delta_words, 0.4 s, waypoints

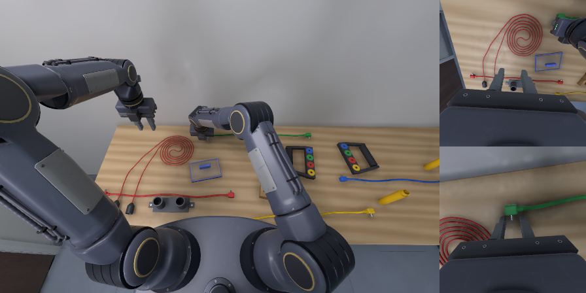R -81 769 555, 1 97 22, 100 0 -4, 30. L -269 523 429, 0 100 -1, 100 0 -1, 36. Base. Camera 784, 0 84 55, 100 0 0

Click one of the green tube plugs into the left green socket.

R left 1 tipaway 0 close 30 L right 0 B500500500
